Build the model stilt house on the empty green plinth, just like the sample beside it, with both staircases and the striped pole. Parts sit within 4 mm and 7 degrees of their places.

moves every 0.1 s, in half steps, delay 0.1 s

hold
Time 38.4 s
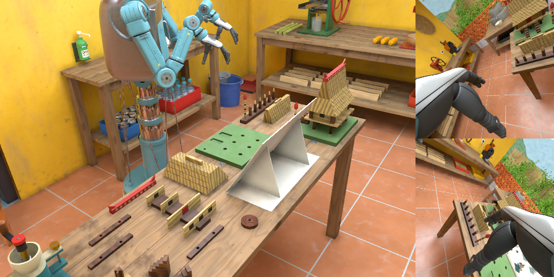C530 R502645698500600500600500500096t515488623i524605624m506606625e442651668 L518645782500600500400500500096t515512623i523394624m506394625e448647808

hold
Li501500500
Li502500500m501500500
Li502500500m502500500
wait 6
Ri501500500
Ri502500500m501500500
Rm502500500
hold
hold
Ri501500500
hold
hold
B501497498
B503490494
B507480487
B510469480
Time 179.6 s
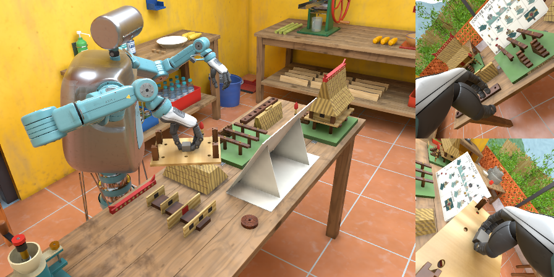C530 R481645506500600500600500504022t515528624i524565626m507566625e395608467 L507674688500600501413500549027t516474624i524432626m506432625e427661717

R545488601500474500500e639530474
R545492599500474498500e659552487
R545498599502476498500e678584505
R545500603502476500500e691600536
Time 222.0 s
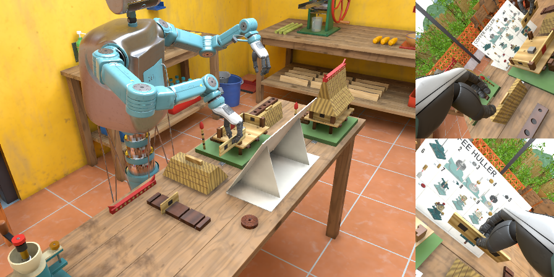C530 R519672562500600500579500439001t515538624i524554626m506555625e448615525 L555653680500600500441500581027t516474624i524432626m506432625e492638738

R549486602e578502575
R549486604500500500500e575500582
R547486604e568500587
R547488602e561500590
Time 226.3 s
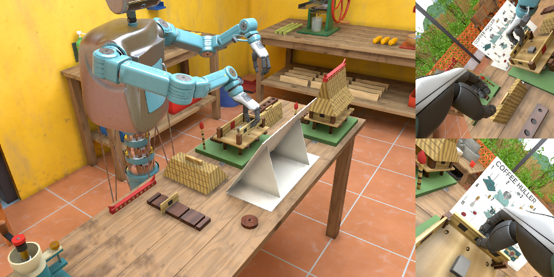C530 R538683603503600500578497438001t515538624i524554626m507555625e472624561 L555653680500600500441500581027t516474624i524432626m506432625e492638738

R500510500
R500510500
R500510500
R500510500
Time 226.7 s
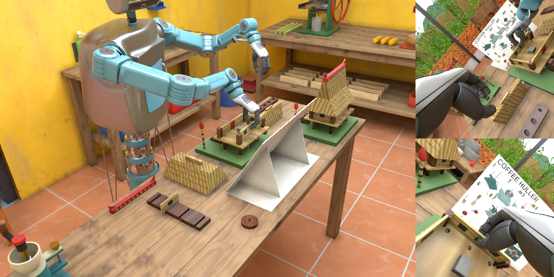C530 R538685603503600500578497438001t515538624i524554626m507555625e471625562 L555653680500600500441500581027t516474624i524432626m506432625e492638738

R500510500e502498502
R500510500
R500508500
R500510502
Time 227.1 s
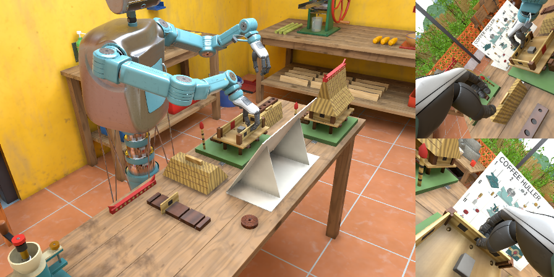C530 R538687603503600500578497438001t515538624i524554626m507555625e472625562 L555653680500600500441500581027t516474624i524432626m506432625e492638738

R500508502
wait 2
R500506500t500506498i499496499m500498499
Rt501500500i500499500m500499500
Rt500499500i500501500m500501500
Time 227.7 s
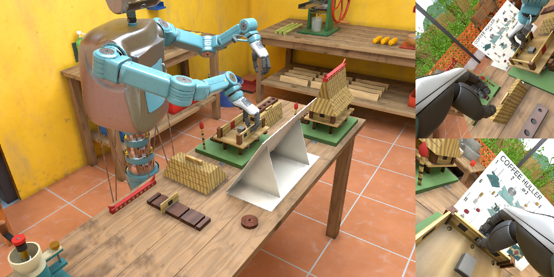C530 R538688603504600500578497438002t515538624i524554626m507555625e472626562 L555653680500600500441500581027t516474624i524432626m506432625e492638738

R500506500t500499500i500502500m500502500
Rt500498500i500503500m500503500
R500496500t500498500i500503500m500503500
R498472500t500494500i500507500m500506500
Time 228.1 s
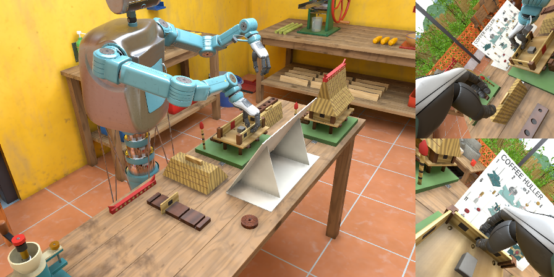C530 R538688603503600500578497438007t515535625i524557626m507557625e471626562 L555653680500600500441500581027t516474624i524432626m506432625e492638738

R495448493t500495500
R475446469
R451460443e475474424
R434480423500500502500
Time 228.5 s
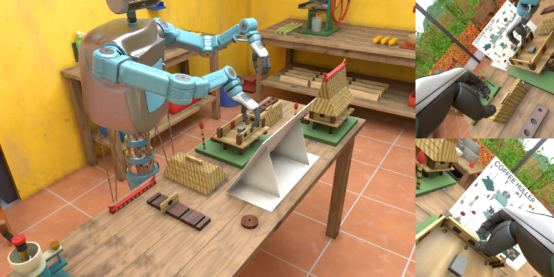C530 R534679599504600500578497438017t515530625i524563626m507563625e469621553 L555653680500600500441500581027t516474624i524432626m506432625e492638738

R429494418
R427498418
R425498416e434488413
R425500416499498504500
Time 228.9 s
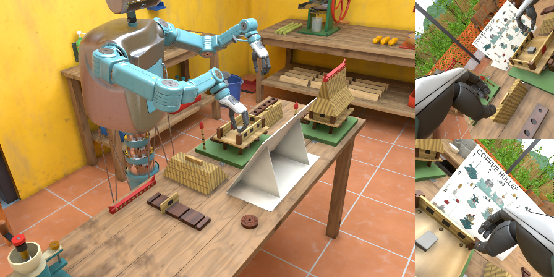C530 R520677583504600500579497438018t515530625i524563626m507563625e457619535 L555653680500600500441500581027t516474624i524432626m506432625e492638738

R427504416
R425508416
R425510416
R428512414e401484442
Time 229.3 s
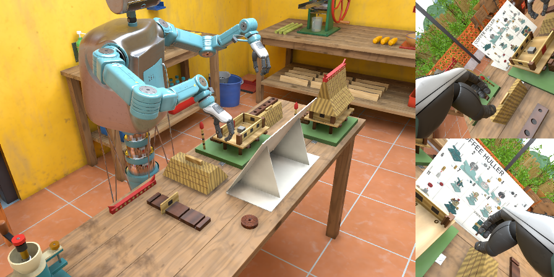C530 R504678565502600500579498439018t515530625i524563626m507563625e439618520 L555653680500600500441500581027t516474624i524432626m506432625e492638738

R432514415502500502500
R433516417
R429520417
R431524417500500502500
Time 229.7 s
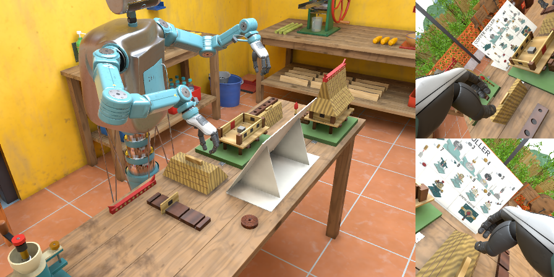C530 R490681548502600501579499439018t515530625i524563626m507563625e416615511 L555653680500600500441500581027t516474624i524432626m506432625e492638738

R433526417
R433528421
R431528421
R426530422500498502500
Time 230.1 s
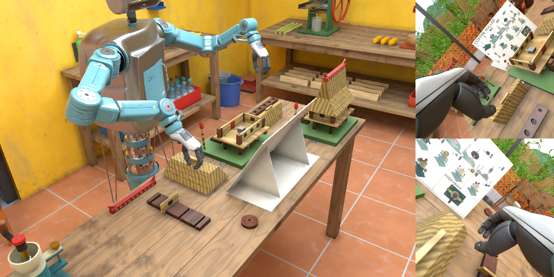C530 R475687531501600500579500439018t515530625i524563626m507563625e394611510 L555653680500600500441500581027t516474624i524432626m506432625e492638738

R428530422
R436532428
R448534438
R466536462
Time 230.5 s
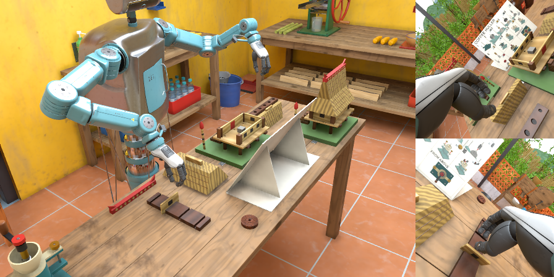C530 R461693515500600500580500440018t515530625i524563626m507563625e380606512 L555653680500600500441500581027t516474624i524432626m506432625e492638738

R485532483
R495520495
hold
hold
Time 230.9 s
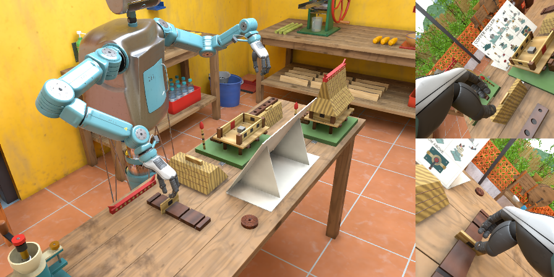C530 R458699511500600500580500440018t515530625i524563626m507563625e381607512 L555653680500600500441500581027t516474624i524432626m506432625e492638738

hold
R501522504
R499542506t500504500i500495500m499497500
R499544504t500506500i500493500m499495500
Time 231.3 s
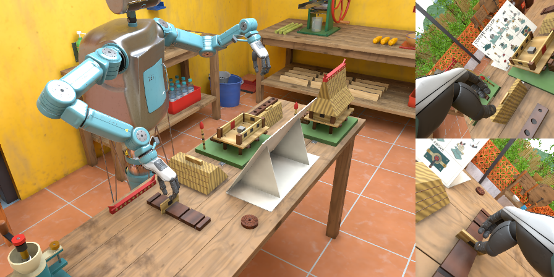C530 R457703512500600500580500440016t515531625i524562626m507562625e383608512 L555653680500600500441500581027t516474624i524432626m506432625e492638738

R500534500t500506500i500493499m500495500
R500520500t500506500i500493499m500495500
Rt500505500i500494500m500495500
Rt500501500i499499500m500495500
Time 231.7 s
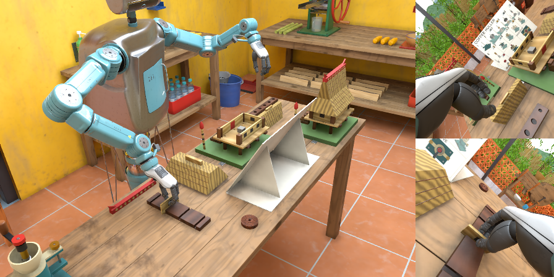C530 R458707512500600500580500440003t515537625i525555626m506556625e386610511 L555653680500600500441500581027t516474624i524432626m506432625e492638738

Ri499501499m500497500
Rt501508497i499496498m500498498
Rt502514496i499493498m500497498
Rt502516495i498491498m499495497
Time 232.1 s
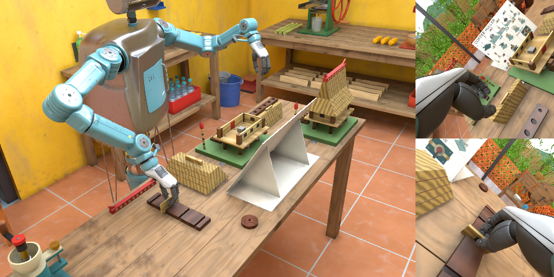C530 R458707512500600500580500440002t515538625i524554626m507555625e386610511 L555653680500600500441500581027t516474624i524432626m506432625e492638738

Rm499494497
hold
R500484500
R502456502
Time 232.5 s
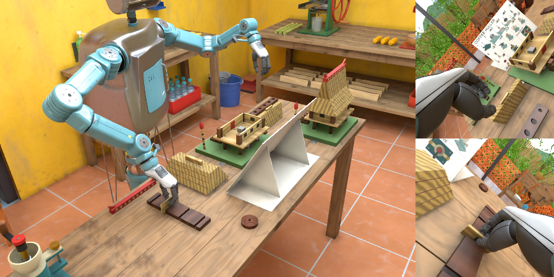C530 R458706512500600500580500440001t515538625i524554626m506555625e385610511 L555653680500600500441500581027t516474624i524432626m506432625e492638738

R511434516500492500500
R528430539500478502500
R541438556500468502500
R547448565500462500500
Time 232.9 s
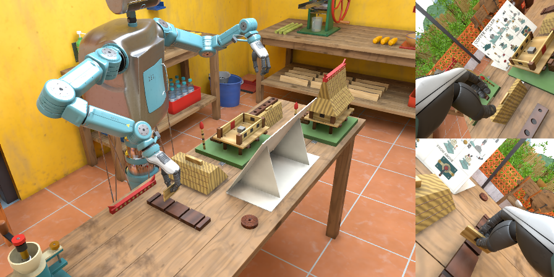C530 R463693519499600500587501451001t515538625i524554626m506555625e382607512 L555653680500600500441500581027t516474624i524432626m506432625e492638738

R549456569500460500500
R548460571500460500500
R550462574502460500500
R550464574502460500500
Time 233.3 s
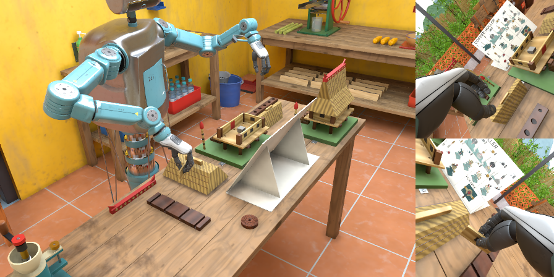C530 R473684534499600500597501478001t515538625i524554626m506555625e388608511 L555653680500600500441500581027t516474624i524432626m506432625e492638738

R552466574500460500500e554510491
R552466574500460498500e562506495
R552468572500460498500e566500495
R550474572502462500500
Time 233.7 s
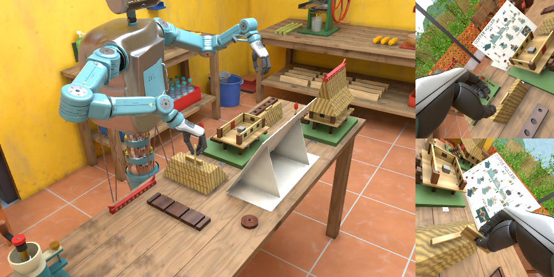C530 R484677549500600500600500507001t515538625i524554626m506555625e400610509 L555653680500600500441500581027t516474624i524432626m506432625e492638738

R550476572502462500500
R549478569500460500500
R546480571500460500500
R548480571500460500500i498491496
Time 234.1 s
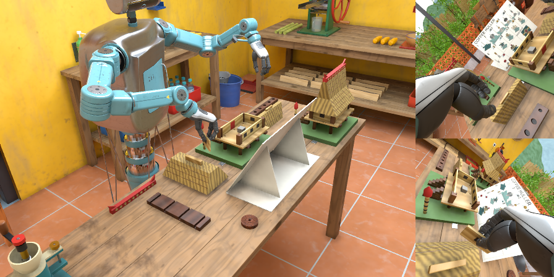C530 R494672564499600499594501534001t515538625i524554626m506555625e416610511 L555653680500600500441500581027t516474624i524432626m506432625e492638738

R548484571500460500500
R548488571500460498500
R548488571502462498500
R550488572502462500500
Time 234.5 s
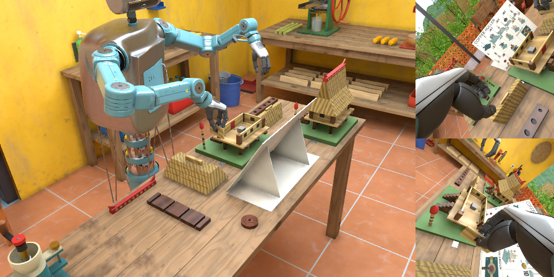C530 R504670579500600500580501560001t515538625i524553626m506555625e433610516 L555653680500600500441500581027t516474624i524432626m506432625e492638738

R549494569500462500500e578496542
R545504565500464500500e571500545
R534516547500474498500
R520530524500486498500
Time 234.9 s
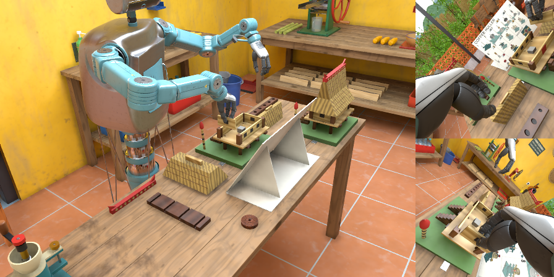C530 R514670592499600500563501577001t515538625i524553626m506555625e448611525 L555653680500600500441500581027t516474624i524432626m506432625e492638738

R507530507
R502516502500498500500
R500504500
hold
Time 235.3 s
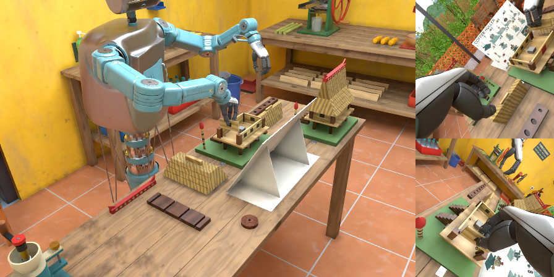C530 R515674593499600499561501579001t515538625i524553626m506555625e449613526 L555653680500600500441500581027t516474624i524432626m506432625e492638738

hold
hold
R500502498504502503500
R500502498508506503500
R502502498509508506500
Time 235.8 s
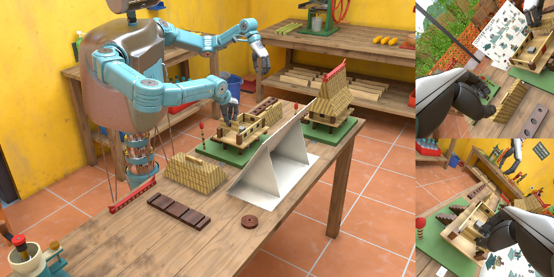C530 R515674593498600502563500578001t515538625i524553626m506555625e449614526 L555653680500600500441500581027t516474624i524432626m506432625e492638738

R502502498511508508500
R502502500511506508500
R500502498507506505500
R500504500
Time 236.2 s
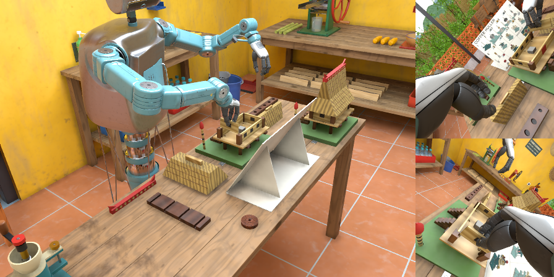C530 R515675593493599509566498575001t515538625i524553626m506555625e448615525 L555653680500600500441500581027t516474624i524432626m506432625e492638738

R500508500
R500510502
R500510500
R502506498
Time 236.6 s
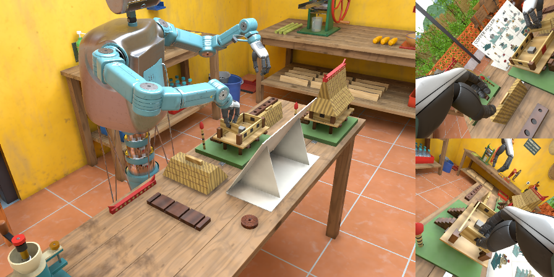C530 R515676593493599509567498574001t515538625i524553626m506555625e448616526 L555653680500600500441500581027t516474624i524432626m506432625e492638738

R505502497
hold
hold
hold
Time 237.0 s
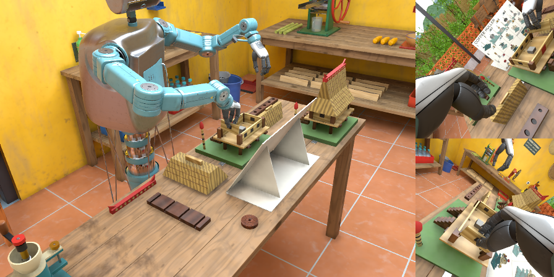C530 R515677593493599509567498574001t515538625i524553626m506555625e448616526 L555653680500600500441500581027t516474624i524432626m506432625e492638738

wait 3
R502502498
R505504497500498500500
R502508498
R500510500498500498500t502514495i498491496m500495498
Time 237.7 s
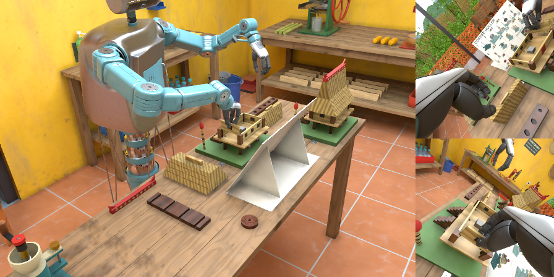C530 R516677592493599509566498575001t515538625i524553626m506555625e448617526 L555653680500600500441500581027t516474624i524432626m506432625e492638738

R496510501495500493500
R493510503494500491500
R495510503494500491500
R497510504495500493500
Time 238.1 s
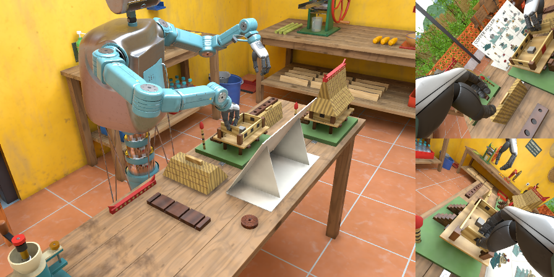C530 R515680593499600505566497575001t515538625i524553625m506555625e448617526 L555653680500600500441500581027t516474624i524432626m506432625e492638738

R498510502
R498510502
R500510500
R502512500
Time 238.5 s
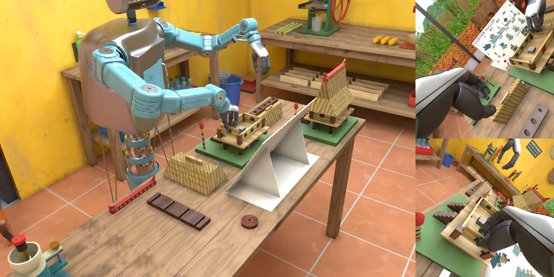C530 R515682593500600504566497575001t515538625i524553625m506555625e448618526 L555653680500600500441500581027t516474624i524432626m506432625e492638738

R500514502e504500503
R500514502
R500510500
R500510498
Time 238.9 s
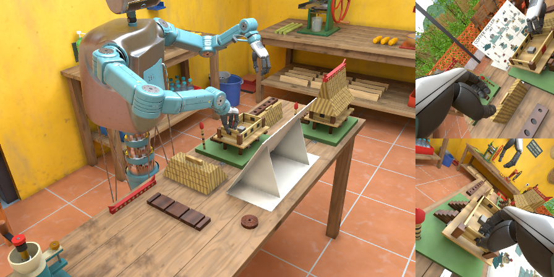C530 R515684593500600504566497575001t515538625i524553625m506555625e448618526 L555653680500600500441500581027t516474624i524432626m506432625e492638738

R498510500
R498510500
R500510500
R502512498
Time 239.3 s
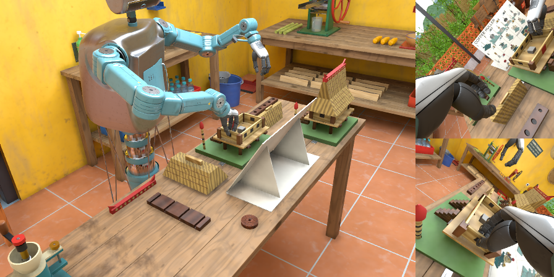C530 R515686593500600504566497575001t515538625i524553625m506555625e448620526 L555653680500600500441500581027t516474624i524432626m506432625e492638738

R500512500
R500508500
R500506500
hold
hold
